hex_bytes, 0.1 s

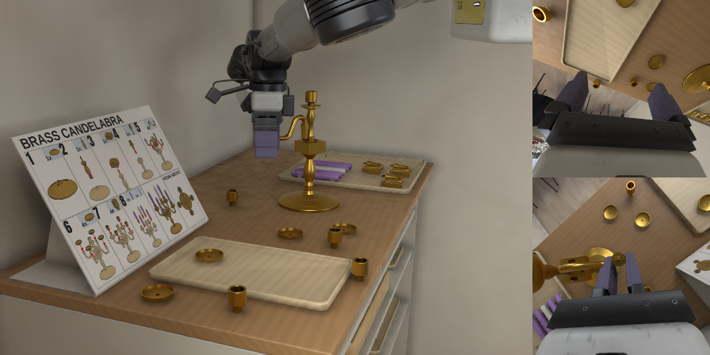R 16 238 1390, 41 74 -54, -79 -1 -61, 17. L 4 229 1072, 0 100 0, 6 0 100, 94. Base. Camera 1321, 0 26 97, 100 -1 0

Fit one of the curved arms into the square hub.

7E07F180B800800800FFA800800800800800800000800800800
